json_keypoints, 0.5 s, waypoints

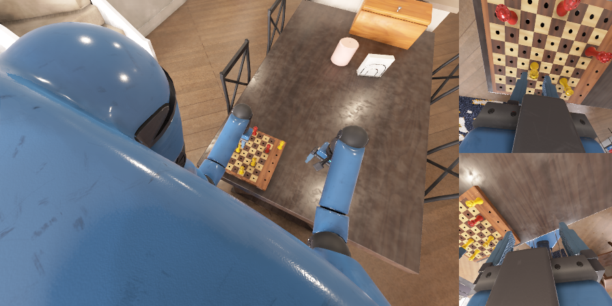R 531 -11 206, 0 0 -100, 0 -100 0, 94. L 437 327 107, 0 0 -100, 29 -96 0, 33. Camera 75 44 911, 32 31 -89, 69 -72 0
{"right": {"points": [531.4, -10.7, 325.9, 531.3, 46.3, 205.9, 531.4, -67.7, 205.9]}, "left": {"points": [437.2, 327.1, 227.1, 445.2, 301.8, 107.1, 429.8, 352.8, 107.1]}}

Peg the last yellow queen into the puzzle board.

{"right": {"points": [531.6, -10.7, 325.8, 531.5, 46.3, 205.8, 531.5, -67.7, 205.8]}, "left": {"points": [485.8, 284.3, 253.3, 493.3, 258.7, 133.3, 477.9, 309.8, 133.3]}}
